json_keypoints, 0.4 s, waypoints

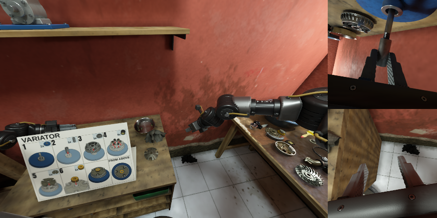R 607 -94 103, 39 31 -87, 63 -78 0, 55. L 509 633 107, 65 -61 -46, 68 73 0, 19. Base. Camera 135 12 622, 77 11 -63, 14 -99 0
{"right": {"points": [560.3, -132.0, 206.9, 583.4, -65.1, 103.0, 630.6, -123.4, 103.0]}, "left": {"points": [431.3, 705.7, 162.1, 522.3, 647.0, 106.6, 495.5, 618.5, 106.7]}, "base": [0.0, 0.0, 0.000]}

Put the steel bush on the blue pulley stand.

{"right": {"points": [560.5, -131.7, 206.8, 583.6, -64.8, 102.9, 630.8, -123.1, 102.8]}, "left": {"points": [426.1, 709.7, 149.9, 513.6, 641.4, 103.2, 499.9, 626.8, 103.3]}}
